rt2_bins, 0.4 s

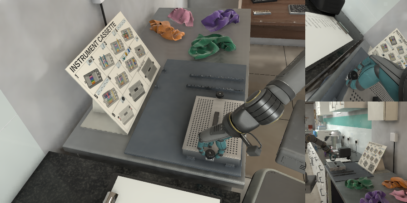R 335 386 63, 0 0 -100, 96 29 0, 16, tips 15 18 105, 13 57 106, 5 38 59. Base. Camera 189 779 642, 48 -57 -67, -82 -56 -11

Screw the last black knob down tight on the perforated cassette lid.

0 128 128 128 128 128 128 219 113 133 128 141 123 128 128 128 128 128 128 128
